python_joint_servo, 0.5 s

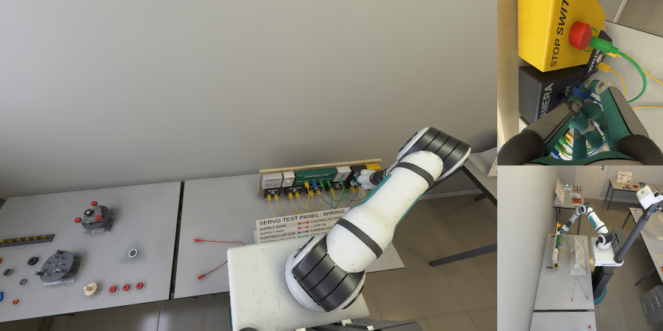R joints 57 63 88 -111 -26 -84, 493 -483 978, 51 -3 -86, -69 59 -43, 21, tips 0 32 88, 13 -7 145, -7 -8 126, -9 10 144, 18 4 103. Torso joints 937. Base. Camera 14 173 1875, 59 -9 -80, -14 -99 0
arm.servo_j([1.000, 1.101, 1.532, -1.934, -0.454, -1.457])
arm.gripper.move(0.021)
arm.move_thumb(0.000, 0.032, 0.088)
arm.move_index(0.013, -0.007, 0.145)
arm.move_middle(-0.007, -0.008, 0.126)
arm.move_ring(-0.009, 0.010, 0.144)
arm.move_little(0.018, 0.004, 0.103)
torso.move(0.937)
base.move(0.000, 0.000, 0.000)

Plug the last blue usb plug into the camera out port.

arm.servo_j([0.999, 1.103, 1.528, -1.935, -0.455, -1.457])
arm.gripper.move(0.032)
arm.move_thumb(0.000, 0.028, 0.100)
arm.move_index(0.023, -0.010, 0.145)
arm.move_middle(-0.013, -0.018, 0.111)
arm.move_ring(-0.015, 0.018, 0.144)
arm.move_little(0.020, 0.006, 0.093)
